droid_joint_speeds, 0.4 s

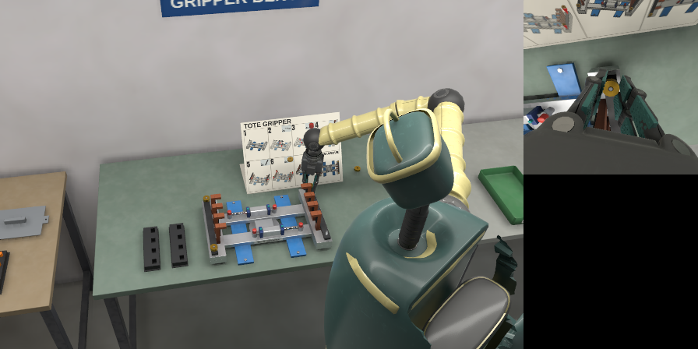R joints 99 63 53 100 -91 -61 -88, 695 -457 94, 0 -1 -100, -83 -56 1, 23. Torso joints 836. Base. Camera -256 759 1568, 52 -51 -68, -69 -72 2

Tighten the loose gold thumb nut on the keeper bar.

[0.03, 0.00, -0.02, 0.00, 0.02, -0.02, 1.95, 0.87, -0.014, 0.000, 0.000, 0.000]
